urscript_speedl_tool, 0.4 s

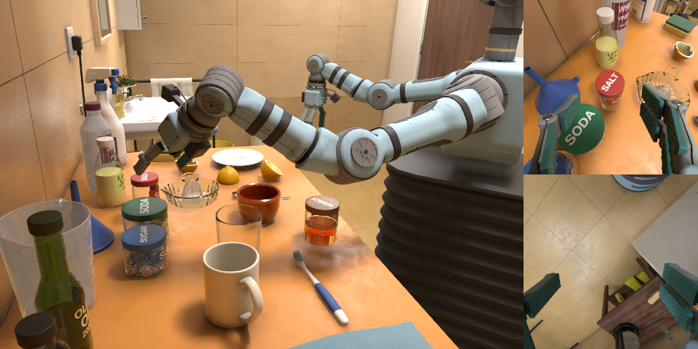R 190 395 1428, 0 100 0, -52 0 -85, 120. L -187 273 752, -54 68 49, 67 0 74, 79. Camera 419, 1 37 93, 100 -2 0

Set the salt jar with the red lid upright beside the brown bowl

speedl(in_tool([0.000, 0.000, 0.000, 0.00, 0.00, 0.00]), a=5) # right
rq_move(0) # right
speedl(in_tool([-0.012, -0.003, 0.149, 0.00, 0.02, 0.00]), a=5) # left
rq_move(88) # left
